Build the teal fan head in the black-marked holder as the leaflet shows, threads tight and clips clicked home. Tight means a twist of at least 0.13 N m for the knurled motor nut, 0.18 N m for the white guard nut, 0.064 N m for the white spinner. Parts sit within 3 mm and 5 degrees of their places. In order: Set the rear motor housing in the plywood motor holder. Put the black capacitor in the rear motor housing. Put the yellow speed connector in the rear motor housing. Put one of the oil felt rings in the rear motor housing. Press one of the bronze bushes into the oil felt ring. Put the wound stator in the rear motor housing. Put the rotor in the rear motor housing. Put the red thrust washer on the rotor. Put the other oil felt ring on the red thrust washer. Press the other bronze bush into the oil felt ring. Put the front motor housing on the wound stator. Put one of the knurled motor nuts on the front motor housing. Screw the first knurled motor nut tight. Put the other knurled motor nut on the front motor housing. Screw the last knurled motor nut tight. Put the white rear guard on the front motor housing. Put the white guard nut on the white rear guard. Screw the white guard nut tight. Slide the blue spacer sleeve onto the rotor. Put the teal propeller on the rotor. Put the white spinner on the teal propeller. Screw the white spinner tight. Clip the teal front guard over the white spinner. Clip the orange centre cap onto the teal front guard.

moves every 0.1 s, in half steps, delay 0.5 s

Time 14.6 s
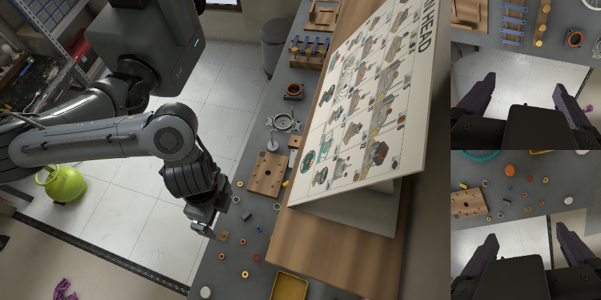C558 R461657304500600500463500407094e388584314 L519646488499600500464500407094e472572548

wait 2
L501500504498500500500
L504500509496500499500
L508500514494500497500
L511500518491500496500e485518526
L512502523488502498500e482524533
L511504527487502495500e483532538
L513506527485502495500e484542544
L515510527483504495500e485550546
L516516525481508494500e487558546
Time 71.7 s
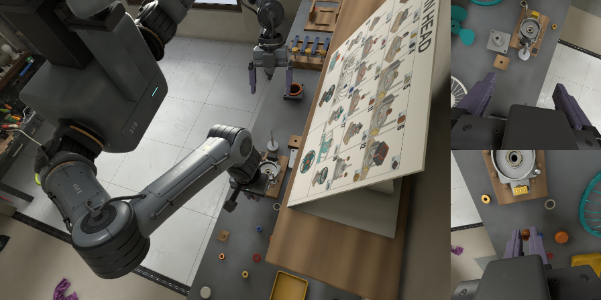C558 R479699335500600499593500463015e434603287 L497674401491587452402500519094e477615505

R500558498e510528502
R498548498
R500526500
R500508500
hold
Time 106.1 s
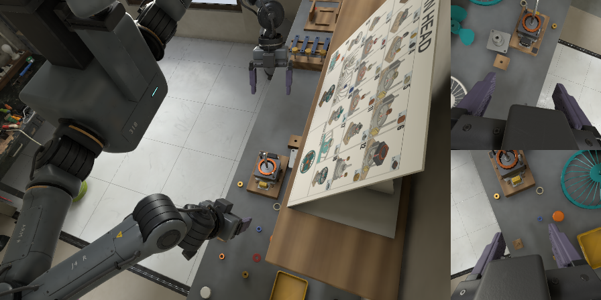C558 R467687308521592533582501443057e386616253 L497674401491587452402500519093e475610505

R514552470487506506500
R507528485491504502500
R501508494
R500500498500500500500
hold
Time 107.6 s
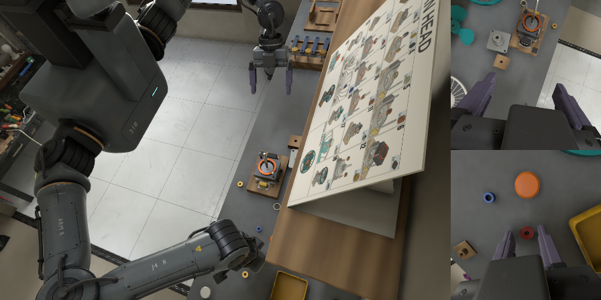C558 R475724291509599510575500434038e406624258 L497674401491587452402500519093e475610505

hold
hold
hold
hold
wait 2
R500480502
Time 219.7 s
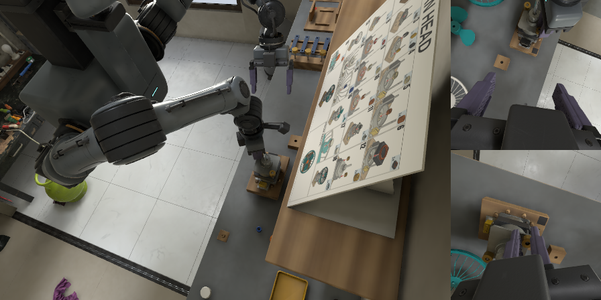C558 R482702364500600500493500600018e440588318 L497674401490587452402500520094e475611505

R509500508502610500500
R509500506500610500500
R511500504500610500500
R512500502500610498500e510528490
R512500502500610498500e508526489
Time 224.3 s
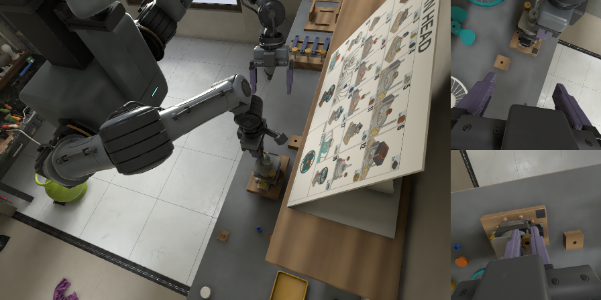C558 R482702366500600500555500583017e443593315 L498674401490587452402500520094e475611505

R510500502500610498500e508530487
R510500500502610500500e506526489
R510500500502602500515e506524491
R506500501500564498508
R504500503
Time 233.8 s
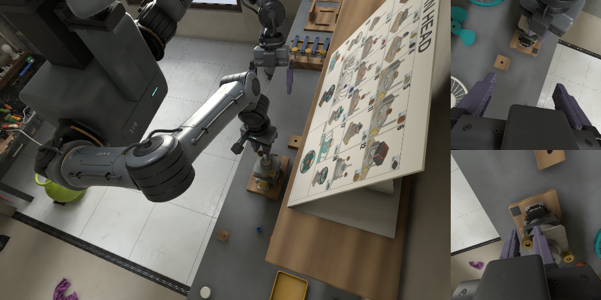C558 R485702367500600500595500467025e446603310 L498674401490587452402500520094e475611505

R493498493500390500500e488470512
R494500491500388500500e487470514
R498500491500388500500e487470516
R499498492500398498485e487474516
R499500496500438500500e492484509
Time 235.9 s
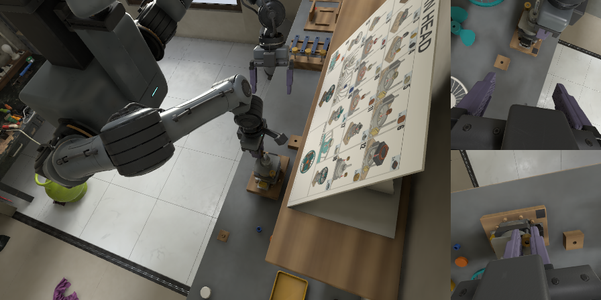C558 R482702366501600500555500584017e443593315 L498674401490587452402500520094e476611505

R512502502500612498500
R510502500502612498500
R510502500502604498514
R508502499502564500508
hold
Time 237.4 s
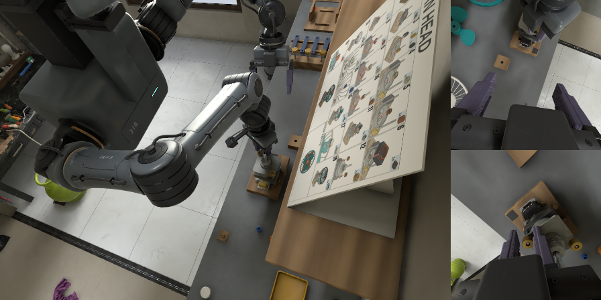C558 R486702366500600499567499426025e447607309 L498674401490587452402500520094e475611505

R492498497500390500500e488466512
R491500492500390500500e488468512
R493500493500390500500e488470512
R495500493500390500500e487470514
R496500491500390500500
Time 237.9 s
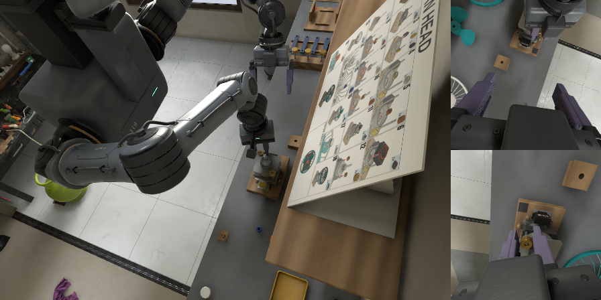C558 R484702367500600500598500521025e445599313 L498674401490587452402500520094e475611505

R499498492500398500500
R501498496500436500500
R500500498
hold
hold
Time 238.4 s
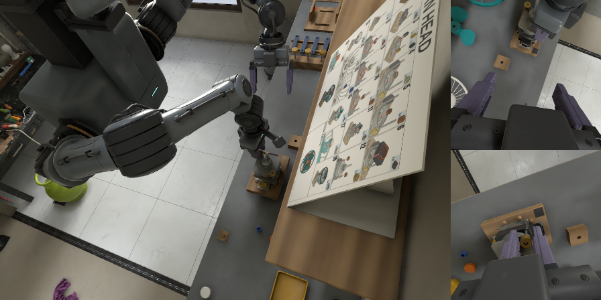C558 R482702365500600500529500596025e441590316 L498674401490587452402500520094e475611505

R502500498500500500485
hold
hold
hold
hold
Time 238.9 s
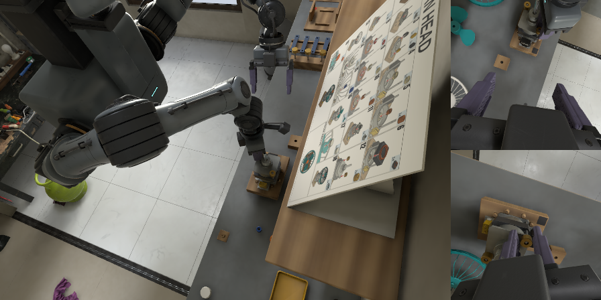C558 R482702365500600500490500599025e441588317 L497674401490587452402500520094e475611505

hold
hold
hold
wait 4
R502500502500508500500
R501500504500548500500e503508494
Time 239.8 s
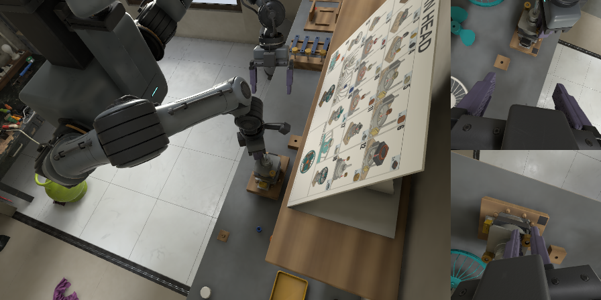C558 R482702364500600500490500599018e441588317 L498674401490587452402500520094e476611505

R502500509500590498500
R502500511500608500500
R504500511502610500500e513528484
R506500509502610500500e511526486
R506500509502610500500e511530486
R509500508500610498500e511532486
R509500506500610498500e511532486
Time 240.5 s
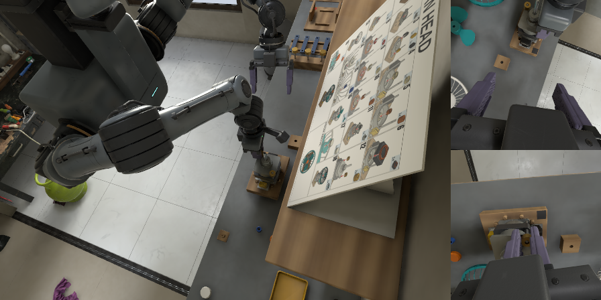C558 R482702365500600500546500589017e443593315 L498674401490587452402500520094e475611505

R509500504502612500500e509532485
R510500502502612500500e509534485
R510500500502610498500e507530485
R510500500502602498515e505524487
R508500499502564498508e503518492
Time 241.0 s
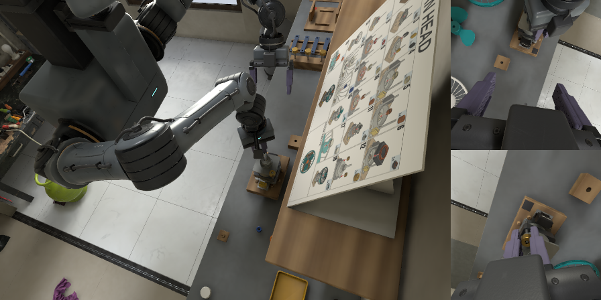C558 R484702366501600499600499502017e446600312 L497674401490587452402500520094e476611505

hold
hold
hold
hold
R498500500500492500500
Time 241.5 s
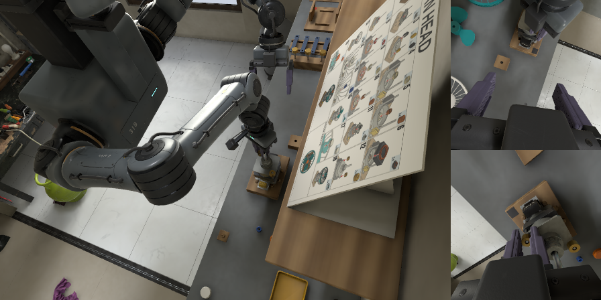C558 R485702366500600499562500422017e447607308 L497674401490587452402500520094e475611505

R495500503500452500500
R493500505500410500500
R493500505500392500500e493470515
R491500502500390500500
R490500500500390500500
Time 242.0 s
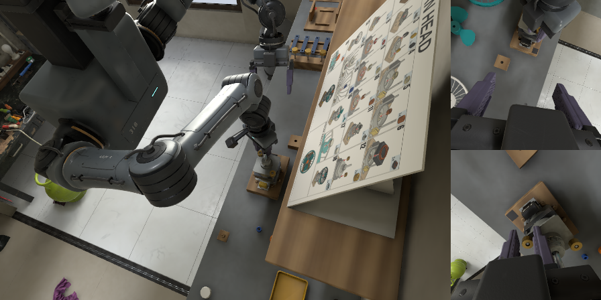C558 R486702366500600500564500423025e447608308 L498674401490587452402500520094e475611505

R490500498500390500500e492470513
R492500497500390498500e489464514
R493500495500388498500e487466514
R493500493500390500500
R495498493500390500500
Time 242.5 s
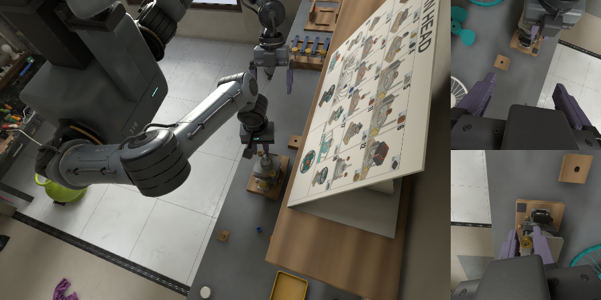C558 R484702367500600500600500510025e445601311 L498674401490587452402500520094e475611505

R497498493500390500500
R499500492500396500485e488470520
R499500494500436500500
hold
hold
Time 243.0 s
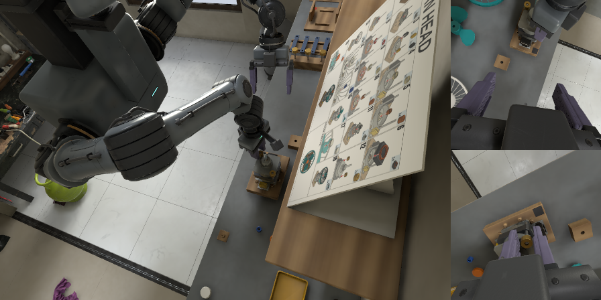C558 R482702366500600501539499592025e442592315 L498674401490587452402500520094e475611505

hold
hold
hold
hold
hold
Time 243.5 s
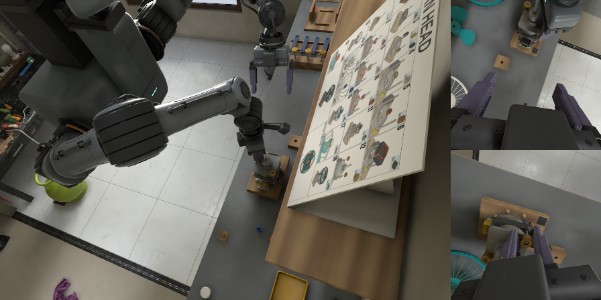C558 R482702365500600501490499600025e440588318 L498674401490587452402500520094e476611505

hold
R502500502500506500500
R501500506500546500500
R502500509500590500500
R502500511500608500500e511528484
R504500511502610500500e511528486
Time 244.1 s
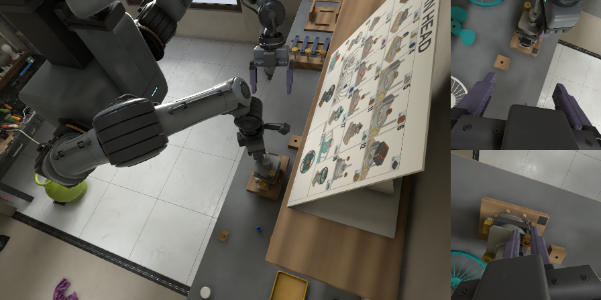C558 R482702364500600501491500600018e440588318 L498674401490587452402500520094e476611505

R506500509502610500500e511530484
R508500510500612500500e513532486
R509500508500612500500e512532488
R511500506502612498500e510532488
R511500504502612498500e510532488
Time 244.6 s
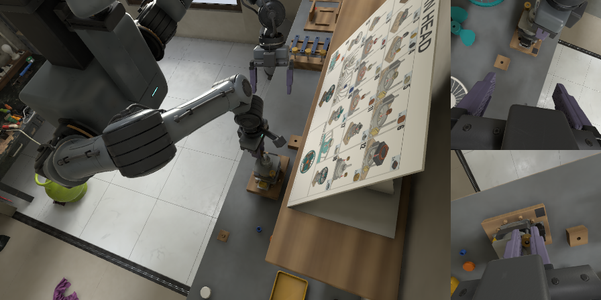C558 R482702366500600500563500577017e443594314 L498674401490587452402500520094e475611505

R512500502502612498500e508532487
R512500500502610498500e508532487
R512500500500602498514e506530487
R508500499500564498508e503518492
R506500503502522498500
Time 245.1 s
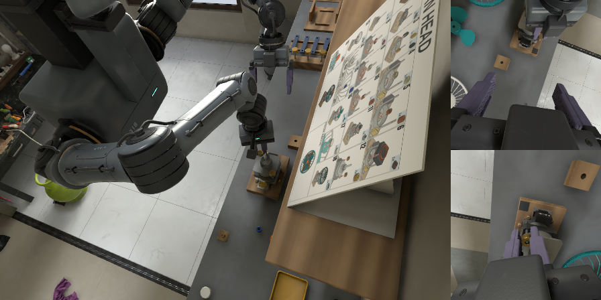C558 R484702367500600499598500481017e446602311 L497674401490587452402500520094e476611505

R506500503
hold
R500500498500500500500
R498500500500492500500
R496500501500450500500
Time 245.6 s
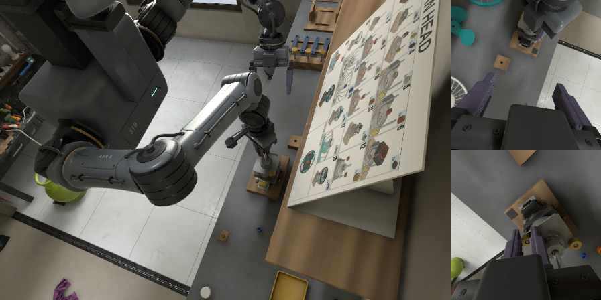C558 R486702366500600499562499421022e447608309 L497674401490587452402500520094e475611505

R492500501500408500500e494474509
R490500500500390500500e492468511
R492500501500386500500e492468513
R492500499500386500500e492470513
R495500495500386500500e490470510
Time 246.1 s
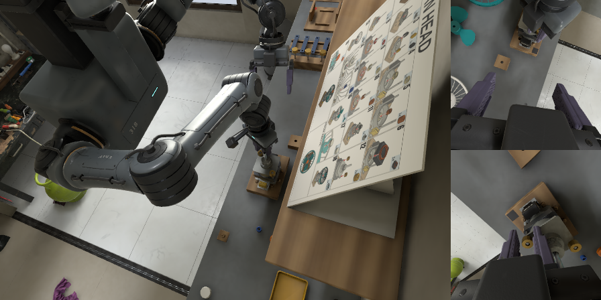C558 R486702366500600500574500433025e447607309 L498674401490587452402500520094e475611505

R497500493500386500500
R497500495500388500500
R496500497500388500500e488468518
R497500495500394500500
R499500496500434500500
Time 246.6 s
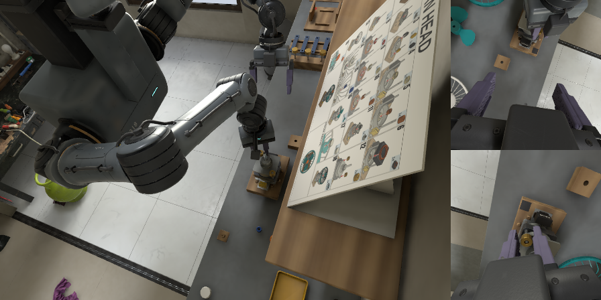C558 R484702366500600500594500535025e445598312 L498674401490587452402500520094e475611505

R500498498500478500500
hold
hold
R502500500500502498475
hold
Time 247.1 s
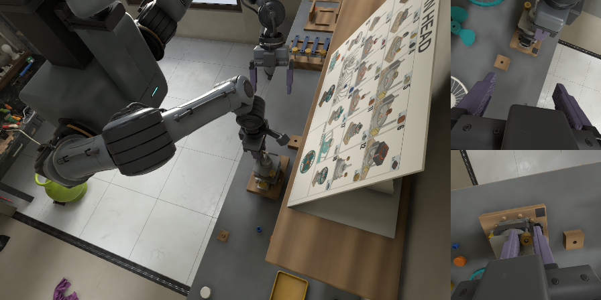C558 R483702365500600500528500596025e442591316 L498674401490587452402500520094e475611505

R500500500500500500500
hold
hold
hold
hold
hold
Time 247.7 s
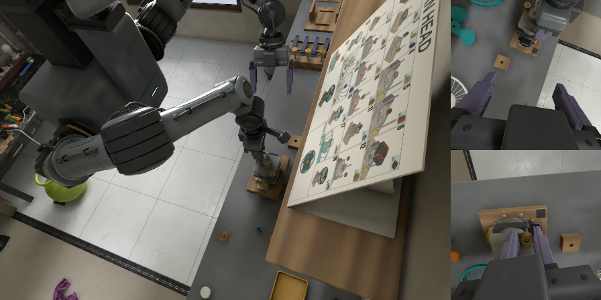C558 R483702365501600500527500596018e442591316 L498674401490587452402500520094e475611505

R500500500500506500500
R502500502500542500500
R501500504500582500500e506518487
R503500505500598500500
R503500505502602500500
R504500503502602500500e509528483
R506500503500600500500
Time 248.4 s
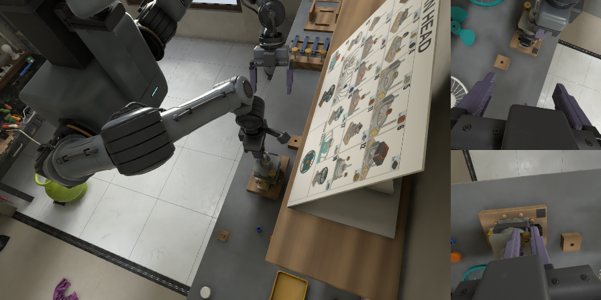C558 R483702365500600500540500592017e443592315 L498674401490587452402500520094e475611505

R506500503500600500500
R506500501500602500500e506526487
R506500501502602500500
R506500501502594500500
R506500501500558500500
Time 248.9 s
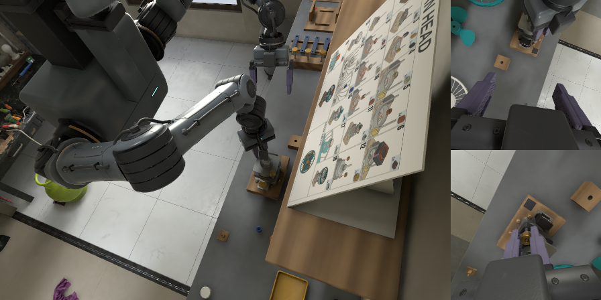C558 R484702365500600500598500519017e445600311 L498674401490587452402500520094e475611505

R504500501500520498500
hold
hold
R504500501500530500500e500500500
R504500501500554500500
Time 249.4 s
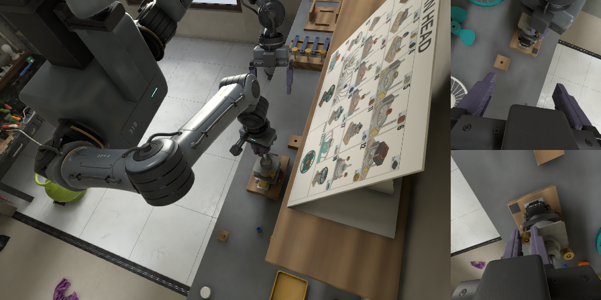C558 R484702365500600499580500441017e447607308 L497674401490587452402500520094e475611505

R502500498500538500500
hold
R500500500500504498500
hold
hold
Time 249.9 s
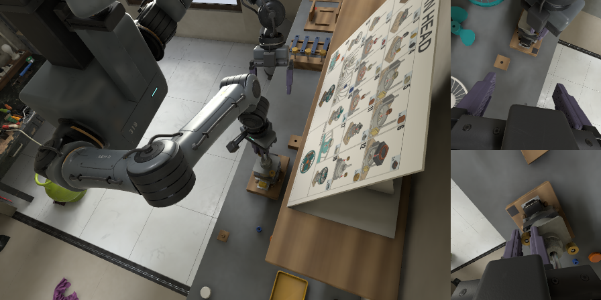C558 R485702365500600499566499425017e447607308 L498674401490587452402500520094e475611505

R500500498500530500500
R500500498500554500500e499494504
R500500498500540500500
R500500500
hold
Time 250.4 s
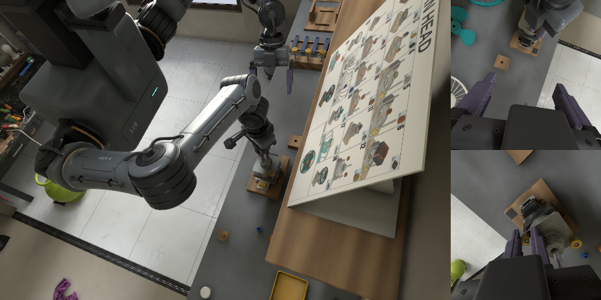C558 R485702365501600500561499421017e447608307 L498674401490587452402500520094e475611505

hold
R500500500500500500515
R500500500500500500504
hold
hold
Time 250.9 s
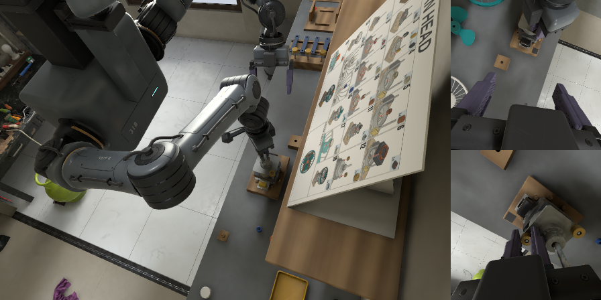C558 R485702365501600500539499408018e447607307 L498674401490587452402500520094e475611505

hold
hold
hold
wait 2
R504500501500492500503e501492508
R508500503500476500507
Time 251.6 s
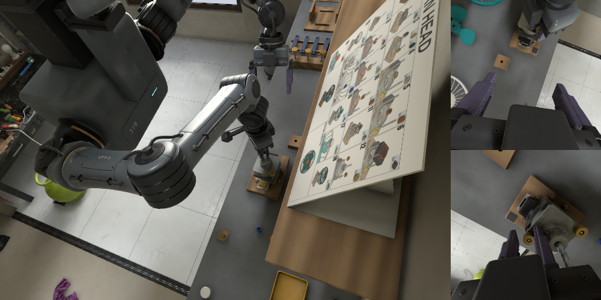C558 R485702365500600500539500408021e447607307 L498674401490587452402500520094e476611505

R507500507500444500500
R501500506500416500500
R499498506500404498500e493470515
R499500504500402498500
R493500503500402500500
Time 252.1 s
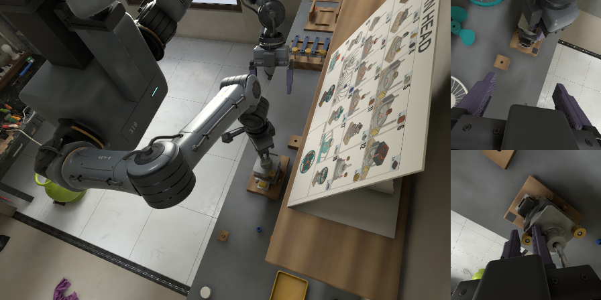C558 R485702366500600500543500410021e447606308 L497674401490587452402500520094e476611505

R491500502500408500500e492474513
R496500501500444500500
R498496502500482500500
R498478500
R500458498
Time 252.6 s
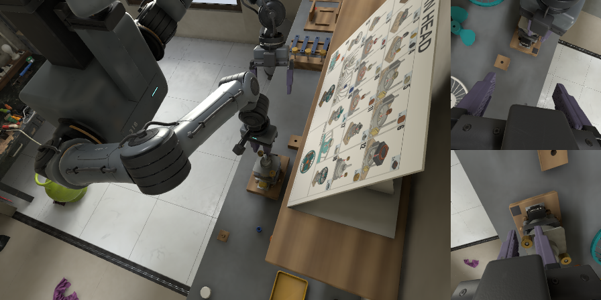C558 R485702367500600500595500470028e446600312 L498674401490587452402500520094e476611505

R499440494502502498500
R494428487504504499500
R482426456509512496500e447460433
R469434427516520493540e425470390
R460450409522524492540e411494365
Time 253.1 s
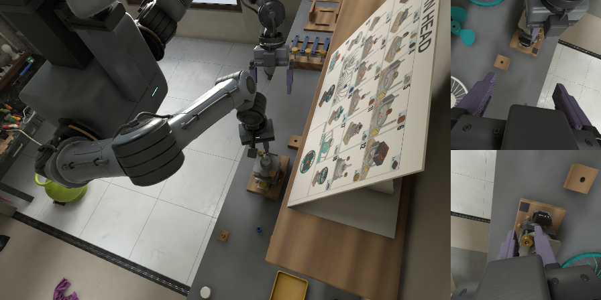C558 R484699367501600500600499505028e443595313 L498674401490587452402500520094e475611505

R457468403524530490540e396516359
R456482398528534491540e381536364
R457488394530536493540e367554374
R460488397534536494540e357568392
R463490402535534496539e355574414
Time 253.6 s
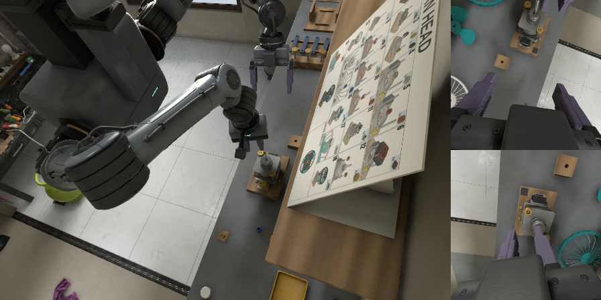C558 R479680355506599509600495493028e426587290 L498674401490587451402500520094e475611505

R470490419529528497500
R482490444521520498500
R491496470512510500500
hold
hold
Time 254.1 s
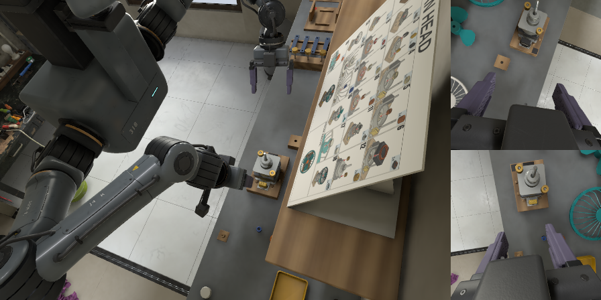C558 R467675326521592533591494459077e389603257 L498674401490587451402500520094e475611505

hold
L526516515509510483460
L553534532518524467460
L573550544526534456460
L587562555532542447500e515484474
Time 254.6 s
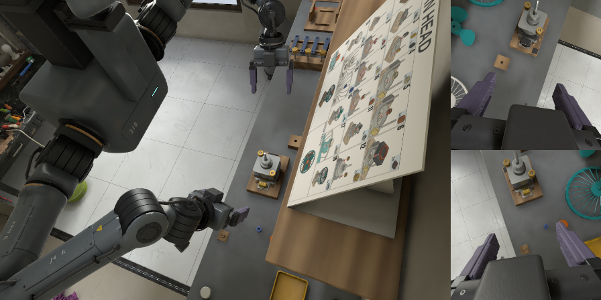C558 R463674316526586543585500448094e377610253 L498674401490587452402500520094e475611505

L594566562539546444500
R500500500 L598564565544546447460
L597564561550546450460e531514465
L597560557552546453461e534524461
L599558557555544457500e534530460
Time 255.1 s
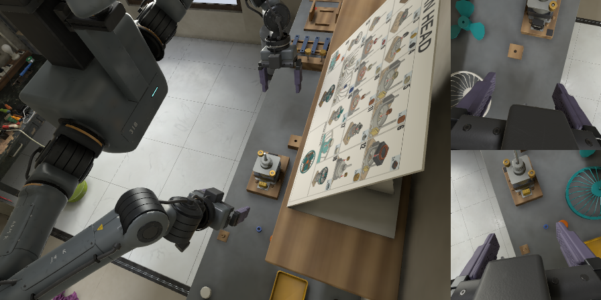C558 R464674316526587543585500448094e377610253 L510682408506594466411521541092e478609501

L597552559558540462500e531536465
L578540549548532470500e526536470
L555530535536524480500e516524481
L527516517521512488500
hold
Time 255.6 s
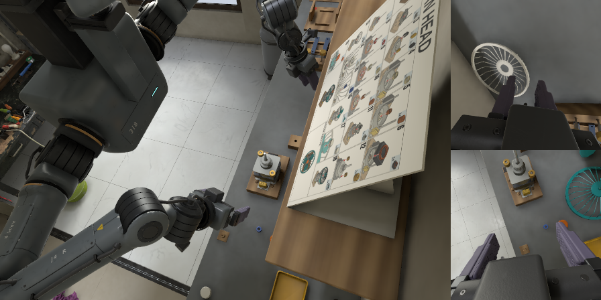C558 R464674316526587543585500448094e377610253 L537700425542591498453524585019e486613491

L502500500
hold
L502504500
L512522502e503528505
L524538504e506536501
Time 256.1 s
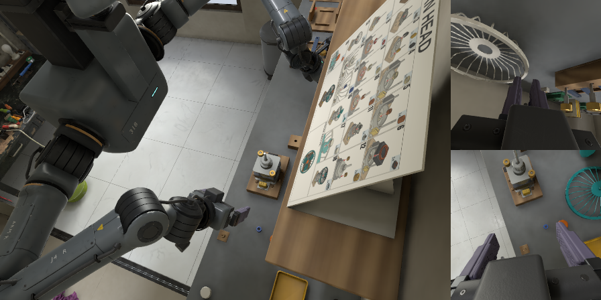C558 R463674316526587543585500448094e377610253 L553708435561578515476500597016e490618486

L527542507e507528495
L526532505
L514518503
L504506501
hold
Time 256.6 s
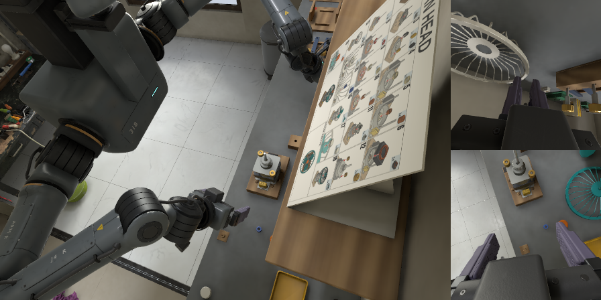C558 R464674316526587543585500448094e377610253 L555711435561578515476500597016e491622487

L500500500500500500483
hold
hold
hold
hold
